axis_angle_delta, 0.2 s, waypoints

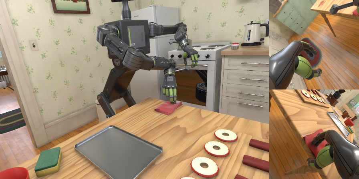R 427 -100 14, 7 -12 -99, 52 -85 14, 48, tips 15 16 124, 23 78 126, 7 79 125, -10 40 66, -21 39 59. L 369 222 150, 0 0 -100, -95 30 0, 47, tips 15 -16 124, 24 -78 125, 6 -78 125, -10 -40 66, -21 -39 59. Camera 895 -858 383, -68 67 -31, 72 68 -10

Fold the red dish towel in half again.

right position: -0.1 0.9 -0.7; rotation: -0.85 -0.52 0.01 9.2; gripper: 4.8; thumb: 0.0 -0.1 0.0; index: 0.0 0.0 0.0; middle: 0.0 0.0 0.0; ring: 0.0 0.0 -0.1; little: 0.1 0.0 0.0
left position: -0.1 0.0 0.1; rotation: 0.73 -0.66 -0.19 0.1; gripper: 4.7; thumb: 0.0 0.1 -0.1; index: 0.0 0.0 0.0; middle: 0.0 0.0 0.0; ring: 0.0 0.0 0.0; little: 0.1 0.0 -0.1
